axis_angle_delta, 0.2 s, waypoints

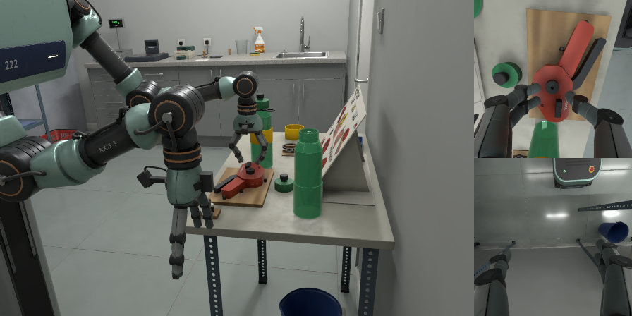R 545 -238 163, 0 0 -100, 0 100 0, 126, tips 0 -75 146, 12 74 147, -12 74 147. L 544 340 97, 0 0 -100, -100 0 0, 37, tips 0 27 145, 12 -27 146, -12 -27 146. Base. Camera 755 -786 536, -20 91 -36, 98 20 -5

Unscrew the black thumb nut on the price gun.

right position: 0.0 0.0 0.0
left position: 0.0 0.0 -0.5; gripper: 2.9; thumb: 0.0 -0.3 -0.1; index: 0.0 0.2 0.0; middle: 0.0 0.2 0.0
